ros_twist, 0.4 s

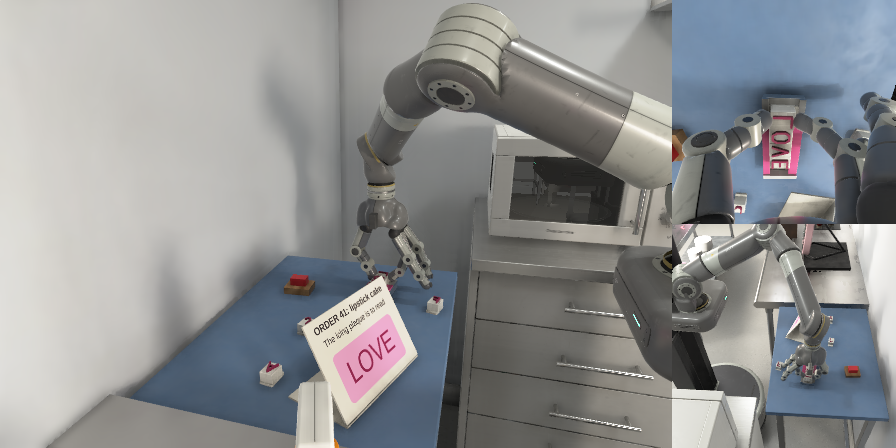R 577 -213 46, -4 0 -100, -100 4 4, 24, tips 0 -26 175, 30 95 176, 0 21 177, -30 105 172. Base. Camera 340 693 454, 34 -89 -30, -93 -35 -2

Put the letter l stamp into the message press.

twist: {linear: {x: 0.002, y: 0.006, z: -0.004}, angular: {x: 0.00, y: 0.00, z: 0.00}}
gripper: {position: 0.009}
thumb: {thumb_x: 0.000, thumb_y: 0.000, thumb_z: 0.000}
index: {index_x: 0.000, index_y: 0.000, index_z: 0.000}
middle: {middle_x: 0.000, middle_y: 0.000, middle_z: 0.000}
ring: {ring_x: 0.000, ring_y: 0.000, ring_z: 0.000}
cmd_vel: {linear: {x: 0.000, y: 0.000}, angular: {z: 0.000}}
